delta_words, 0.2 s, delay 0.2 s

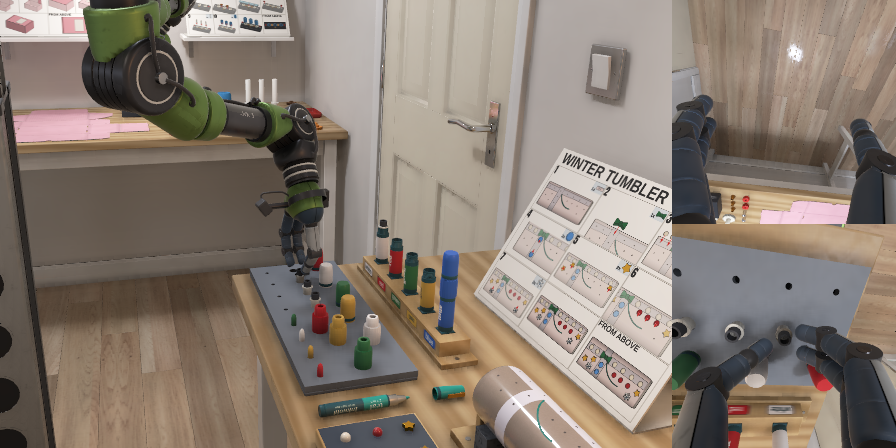R -53 479 1162, -4 100 8, -48 -9 87, 21, tips 0 -20 145, 12 19 146, -12 19 146. L -472 281 1875, 0 100 0, -93 0 -36, 126, tips 0 75 145, 12 -74 147, -12 -74 147. Base. Camera 519, 1 33 94, 100 -2 0

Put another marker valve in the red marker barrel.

R down 11 tipaway 0 open 1t500500500i500500500m500500500 L right 0 tipaway 0 B500500500
